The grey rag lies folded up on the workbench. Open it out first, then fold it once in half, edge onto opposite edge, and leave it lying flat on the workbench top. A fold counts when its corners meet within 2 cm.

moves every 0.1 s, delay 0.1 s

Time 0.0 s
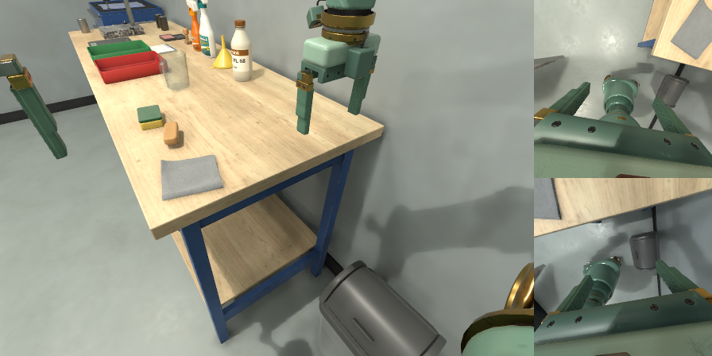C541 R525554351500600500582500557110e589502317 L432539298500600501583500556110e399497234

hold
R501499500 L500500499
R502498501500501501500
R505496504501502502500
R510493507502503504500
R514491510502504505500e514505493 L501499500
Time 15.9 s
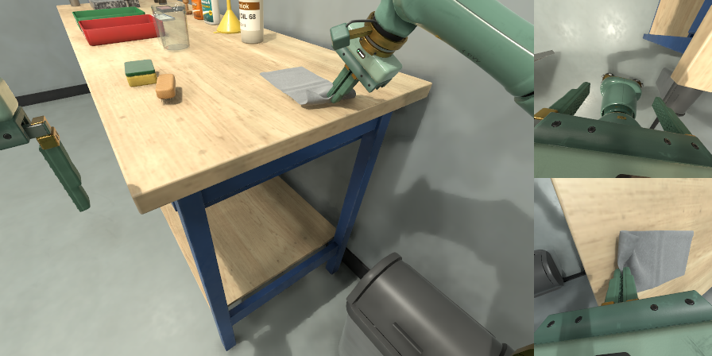C541 R532555378469587539446450568003e602539318 L438550289507599490583500556110e397506233

hold
R500500499500500500513
R501500498
R503499496500500500514
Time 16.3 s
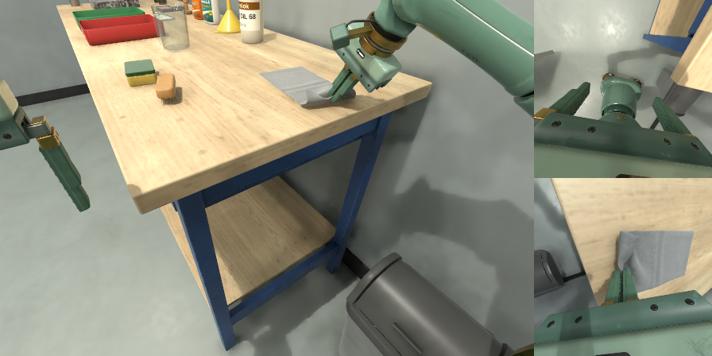C541 R532555378469587539446450568016e602539318 L438550289507599490583500556110e397506233

R507499491
R510497487500500500504
R510490488
R508483491500501500504
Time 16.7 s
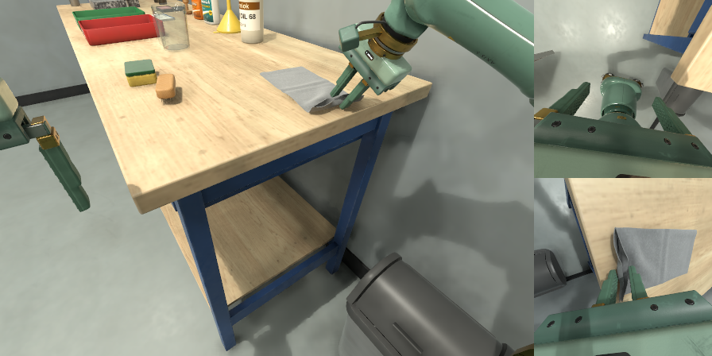C541 R535554374469587539446450568021e605538316 L438550289507599490583500556110e397506233

R506479494499503501500
R505478497497508501506
R503483503494519501500
R502488509491529502507
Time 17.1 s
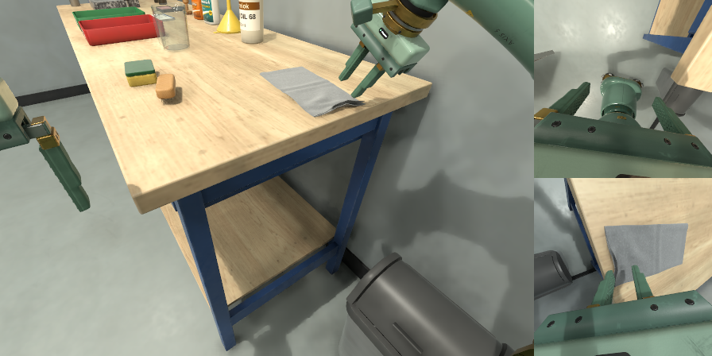C541 R538546372472587540454451574031e604537316 L438550289507599490583500556110e397506233

R501490513489535502500
R502489514488538502506
R502489513488539502500
R502491513489539502500
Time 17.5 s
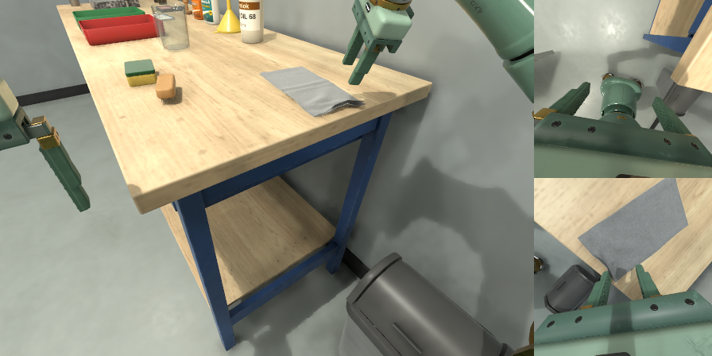C541 R539541378488593534500466594044e594532323 L438550289507599490583500556110e397506233

R502496514489539502500
R502501514488539502500
R502504513489538502500
R502505512490537502500
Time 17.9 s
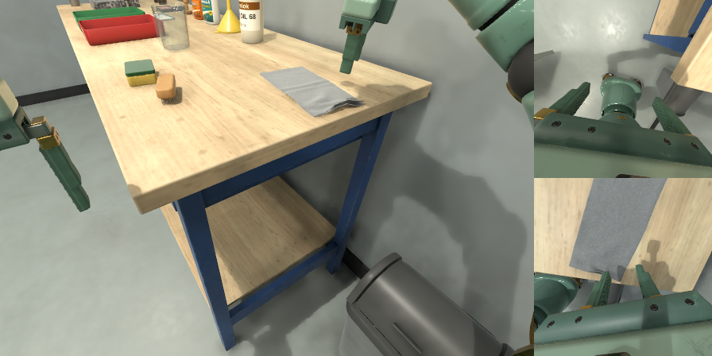C541 R539541384501598519554483583044e583523327 L438550289507599490583500556110e397506233

R502504511491533502500
R502503509492527502500
R501502507494520501500
R501502504497514501500
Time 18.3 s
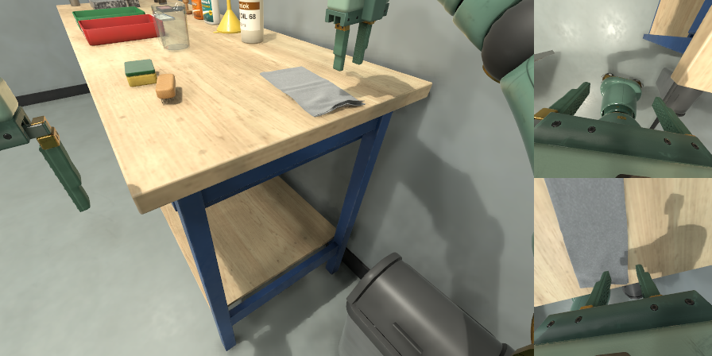C541 R540543389503600504585495552044e573517329 L438550289507599490583500556110e398506233

R501500502499507500500
R501499500500502500500
hold
hold
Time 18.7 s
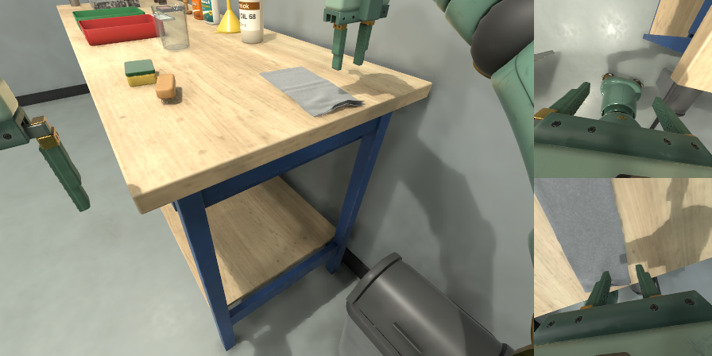C541 R540543390503600501590497544044e569516330 L438550289507599490583500556110e397506233

R501509497500501500500
R502520495500502500500
R503524494500502500500
R502522495500502501500
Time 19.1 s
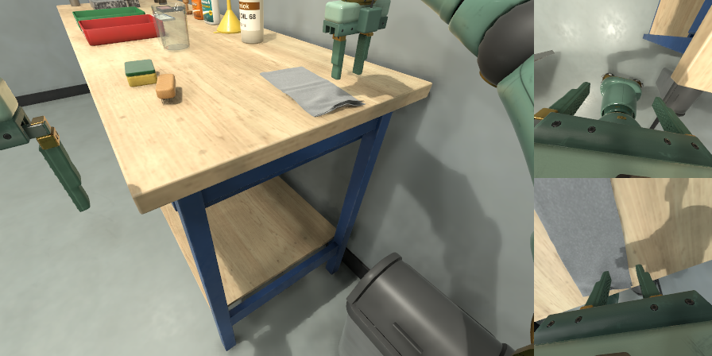C541 R541550388503600502591496542044e574520330 L438550289507599490583500556110e397506233

R501518496
R501514497
R501511499
R501509499
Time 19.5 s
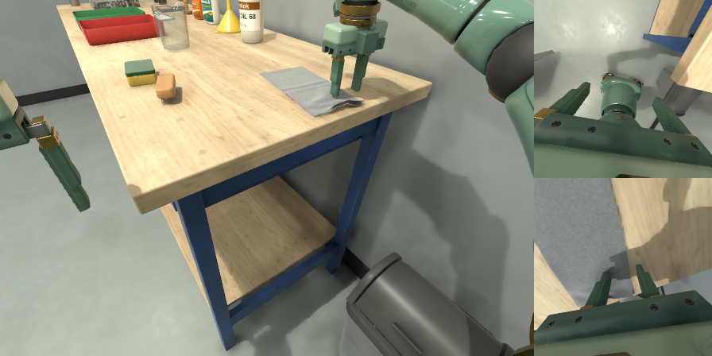C541 R541557387503600502591497541044e578524329 L438550289507599490583500556110e397506233

R500506499
hold
hold
R499504499500500499492
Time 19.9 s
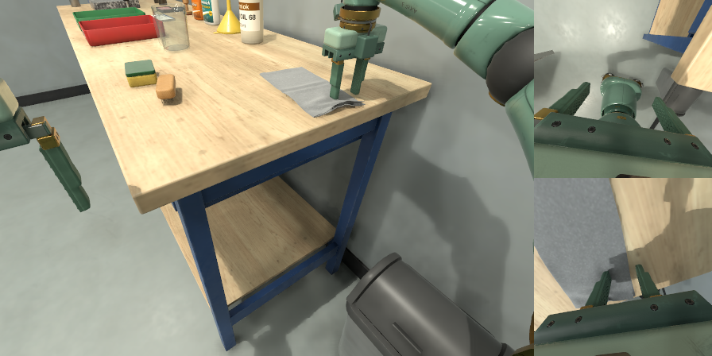C541 R541557387501600502591498541044e578525330 L438550290507599490583500556110e397506233

R497503498500500498484
R497502498
R496502498500500498493
R496502498501500497500
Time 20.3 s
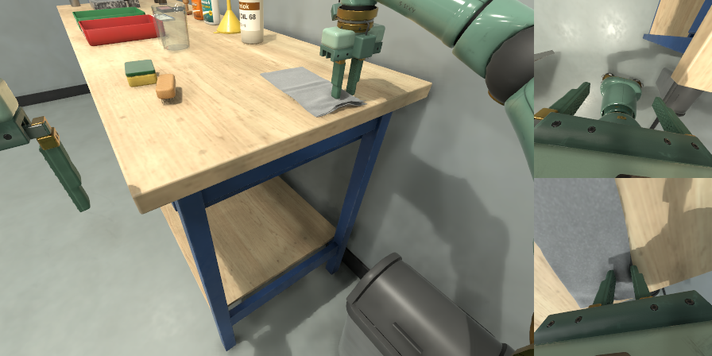C541 R539557387502600502591497541020e578524330 L438550289507599490583500556110e397506233

R497502499502500495500
R498502499
hold
hold
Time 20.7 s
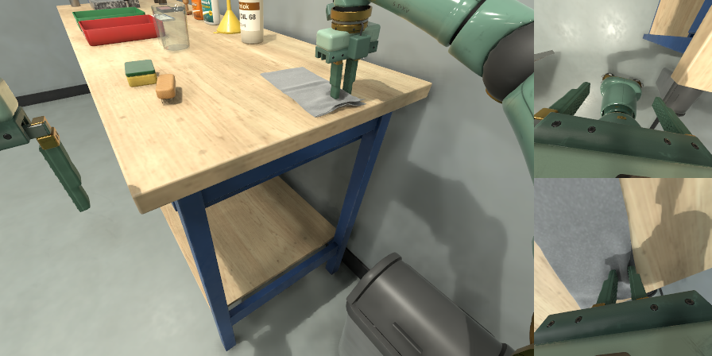C541 R538557386507600504591492541020e577524330 L438550290507599490583500556110e397506233

hold
R498501499502500495490
R496499498503500492490
R495497497501499496497
R496496497499499503495
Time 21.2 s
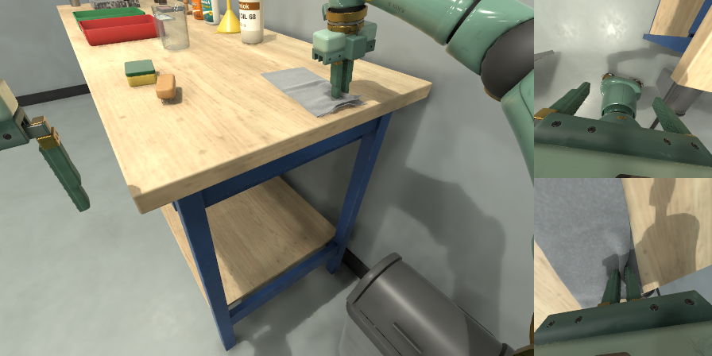C541 R538557386512599506591486540010e576523330 L438550289507599490583500556110e397506233

R497496498498500504500
hold
hold
R499498499
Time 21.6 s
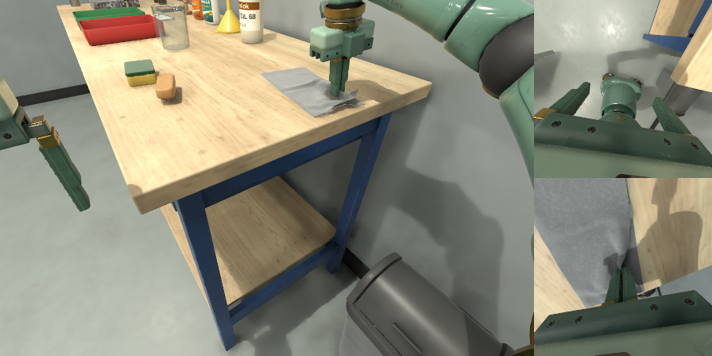C541 R536556385510599504591490541002e575522330 L438550289507599490583500556110e398506233

R496490497
R492483495
R491482495
R493484496
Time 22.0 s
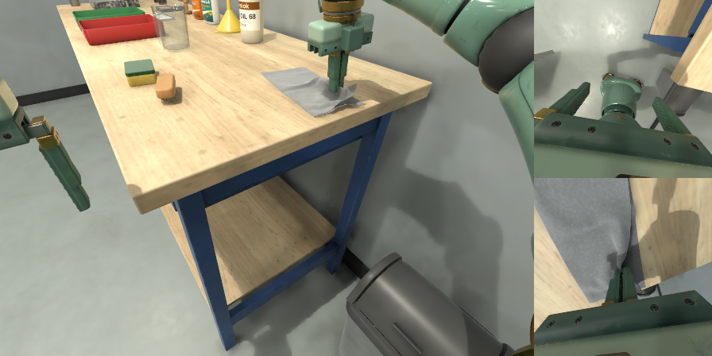C541 R534552384510599504591490541002e573520330 L438550289507599490583500556110e397506233

R496491497
hold
hold
R501499500
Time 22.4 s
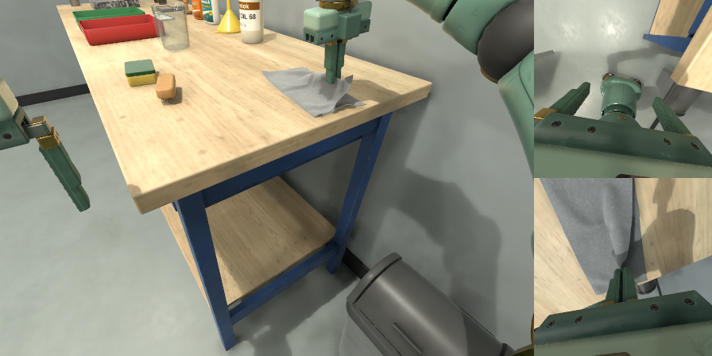C541 R532548383510599504590489541002e572517330 L438550289507599490583500556110e397506233

hold
hold
R493493496501500499500
R485487492502500497500
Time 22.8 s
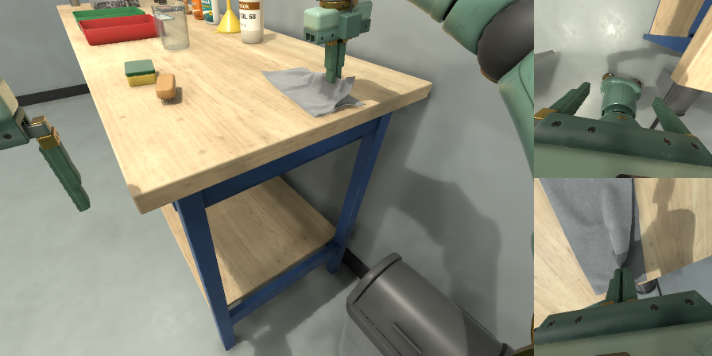C541 R532548383510599504591490541002e572517330 L438550289507599490583500556110e397506233

R477481488503500494500
R473478486504500493500e476473495
R468477484504499492500
R466480483504499492500
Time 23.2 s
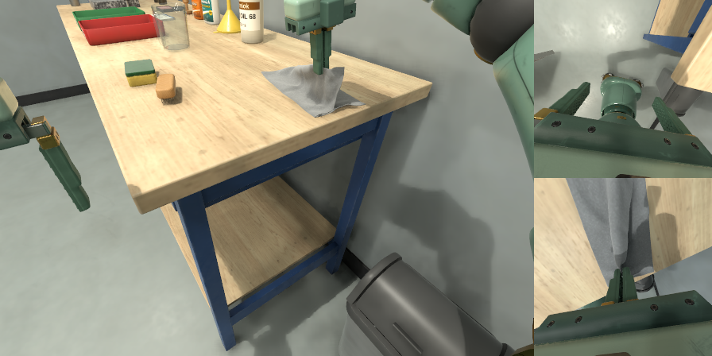C541 R523541379517598508589481541002e565510328 L438550289507599490583500556110e398506233

R464492483503500492500e467482492
R464505483503500493500e470489494
R468517484503499494500
R472524486503499495500
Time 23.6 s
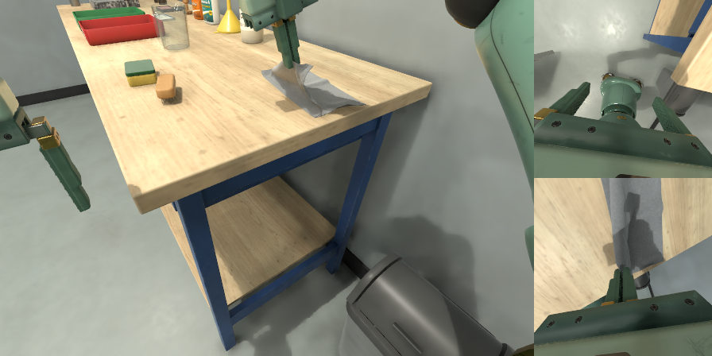C541 R506539371530595514586467540002e548502325 L438550289507599490583500556110e398506233

R478524488502500496500
R482521491501500497500
R486519493501500497500
R489517493501500498500
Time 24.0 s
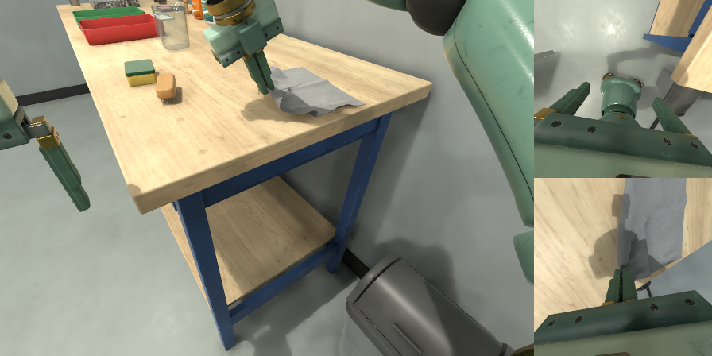C541 R498548367535592516583461539002e543504326 L438550289507599490583500556110e398506233

R490515494501499498500
R492512495
R495507497501500500500
hold
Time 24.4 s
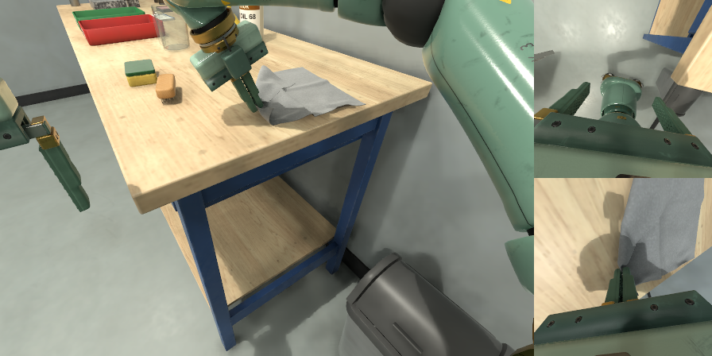C541 R493555365538591517582458539002e539507326 L438550289507599490583500556110e398506233

hold
hold
R499499499500500500513
R497499497500500500515
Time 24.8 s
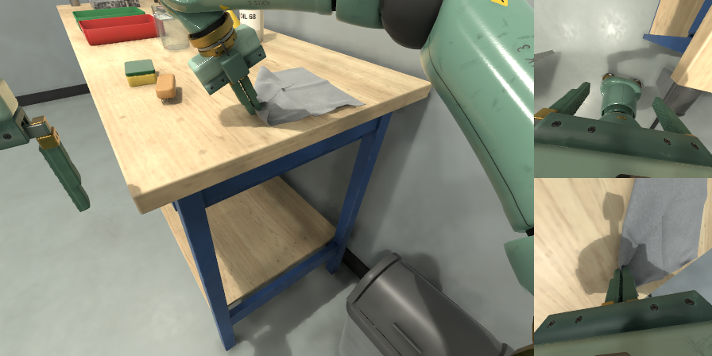C541 R493555365538591518582458539008e538507327 L438550289507599490583500556110e397506233

R491499495
R487498493500500500503
R487492493
R490485495500500500504
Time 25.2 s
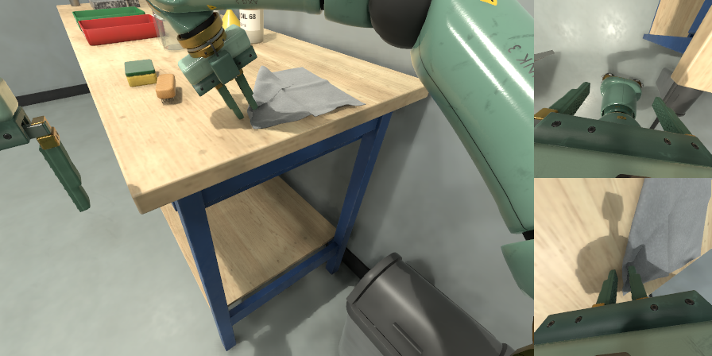C541 R488555363538591518582458539020e535506326 L438550289507599490583500556110e398506233

R494479497501501500500
R498477501502503501507
R508480512505510504500
R519484523509517507508
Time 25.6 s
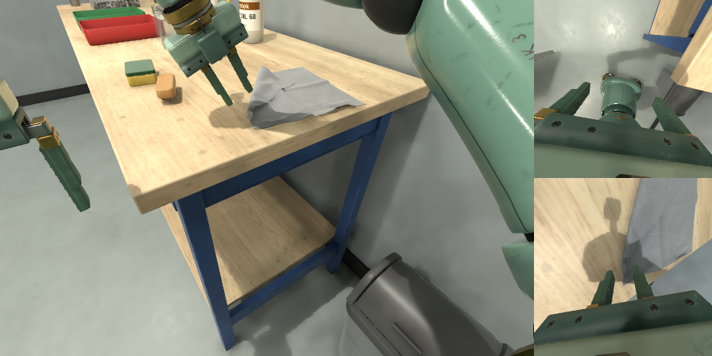C541 R486546363537591518584458535031e531502322 L438550289507599490583500556110e398506233

R527485531512522509500
R529484535513525510504
R530488536513526510500
R531493537514526510500
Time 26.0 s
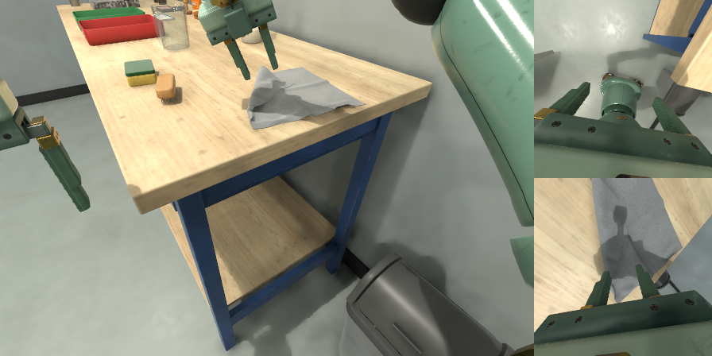C541 R497540376532592522595468497043e537501323 L438550289507599490583500556110e397506233

R531499537514526510500e518511509
R529503535513525509500e515515510
R526506531512522508500e512514509
R522505525510518507500e510508504
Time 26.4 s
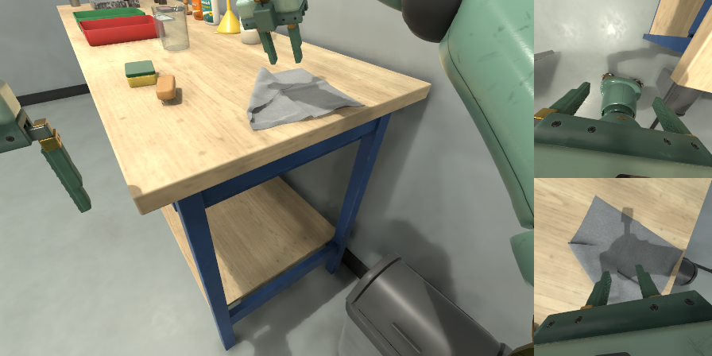C541 R510541393529592528589485457043e543506327 L437551290507599490583500556110e397507233

R515505519508513505500
R510500513506509503500
R506499505503505502500
hold
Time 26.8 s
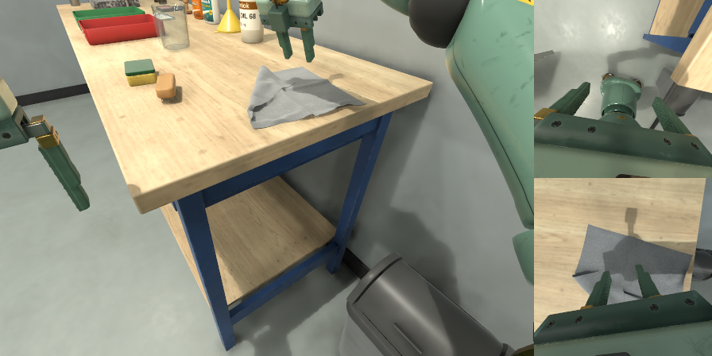C541 R516542400528591531580497440043e546507328 L438549289507599490583500556110e397506233

hold
hold
R496505501502498499500
R491512503503496498500
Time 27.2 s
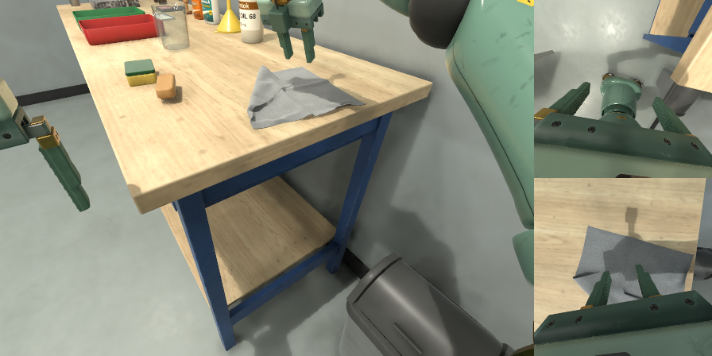C541 R516542400527591532580497440043e546507328 L438549289507599490583500556110e397506233

R487518504504495497500
R486520504504495497500
R489517502504495498500
R493513501
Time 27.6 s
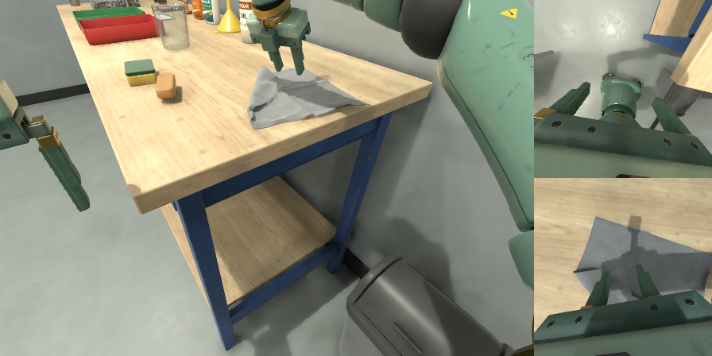C541 R511550402529588539584496446043e545510329 L438549289507599490583500556110e398506233

R497510501501499500500
R499509500
R500509499
R500508499
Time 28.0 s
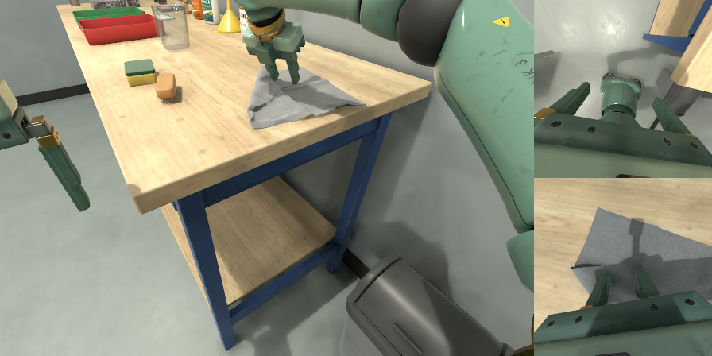C541 R509555402529587541585497447043e546512330 L438549289507599490583500556110e398506233

R500505500
hold
R501502500
hold
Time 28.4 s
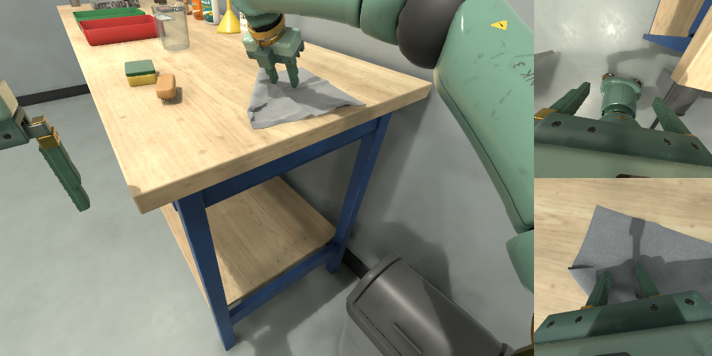C541 R509556402528587541585497447043e546513330 L438550289507599490583500556110e397506233

R500502500500500500492
R499502501
R498502501499500500492
R496502502499500499500
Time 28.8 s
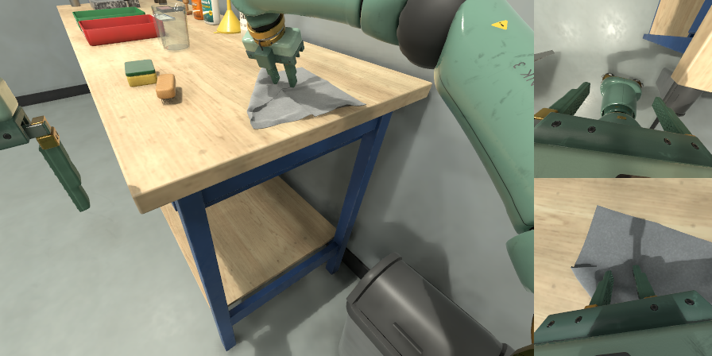C541 R509556402528587541585498447027e546513330 L438549289507599490583500556110e397506233

R496501502499500499493
R496501502498500497500
R497501502497499496500
hold
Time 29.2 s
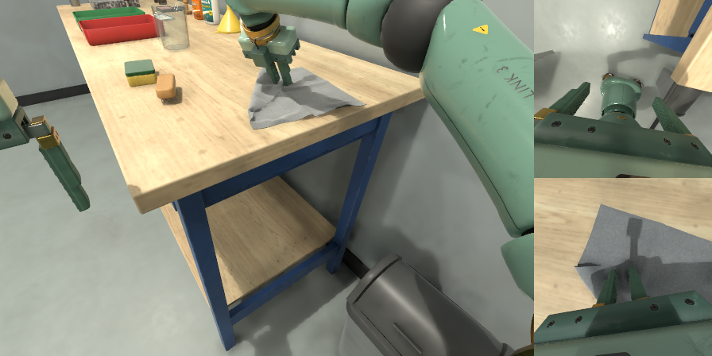C541 R507556403531587540585494447020e542514330 L438549289507599490583500556110e397506233

hold
R500501500
hold
hold
R498499501498500496490
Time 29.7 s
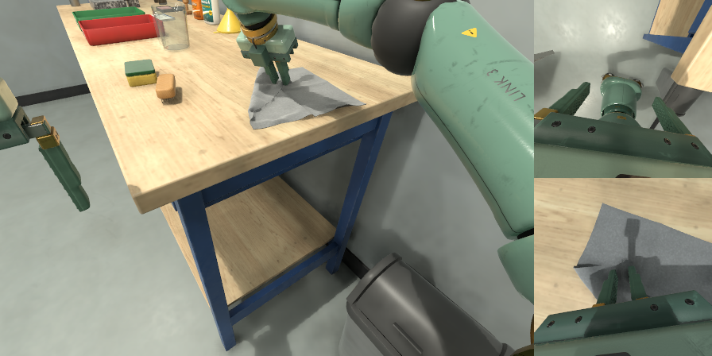C541 R507556404531587539585493448020e539515330 L438549289507599490583500556110e398506233

R496498502496500493490
R495497501498500497497
R496496501502500502495
R499495501502500503500
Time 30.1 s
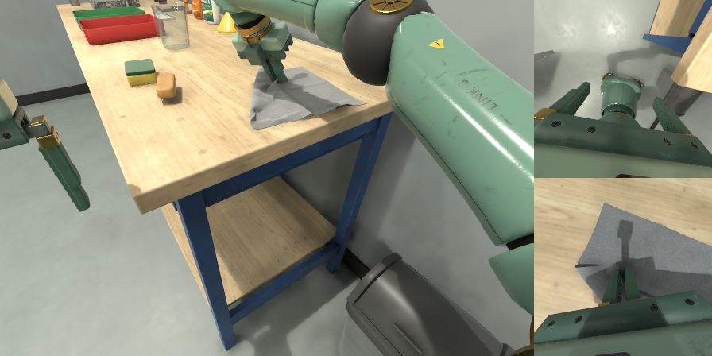C541 R506556404536586536584486448007e531517329 L438550289507599490583500556110e398506233

R499497501
hold
R499498500501500500500
R496491499505500502500
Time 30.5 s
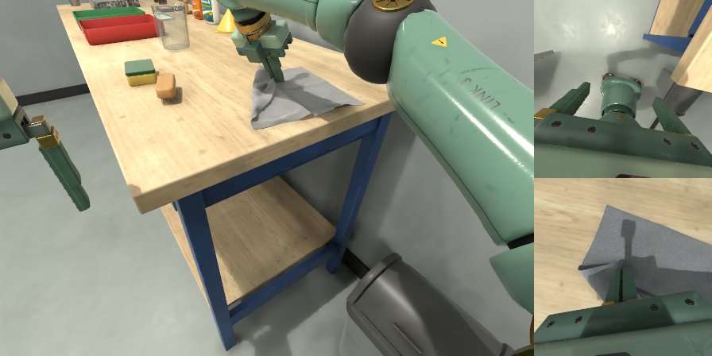C541 R505555405534586537585489448002e531517329 L438549289507599490583500556110e398506233

R492484499508500503500
R491482498509500503500
R492484499508500503500
R496490500
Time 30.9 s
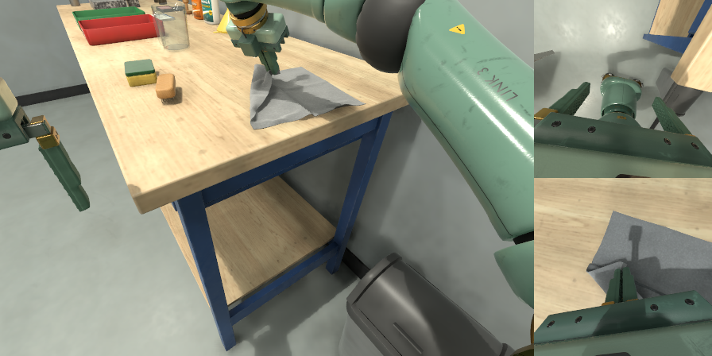C541 R502549405531583545585497447002e535513328 L438549289507599490583500556110e398506233

hold
R500499499
hold
hold
hold
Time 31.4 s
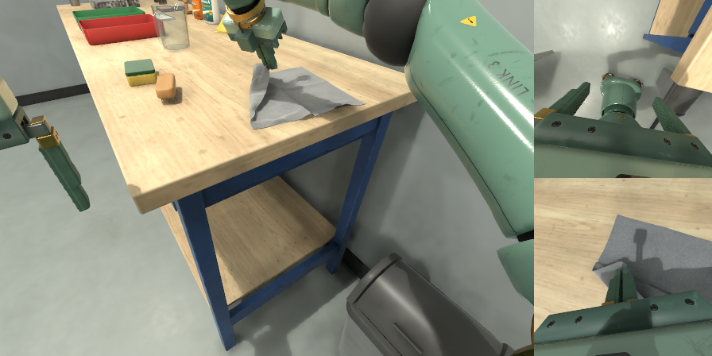C541 R501547405530582548585500447002e535511328 L438549289507599490583500556110e398506233

R496495499500494499500
R492491499499488497500
R488486499498482495500
R484483499498477494500
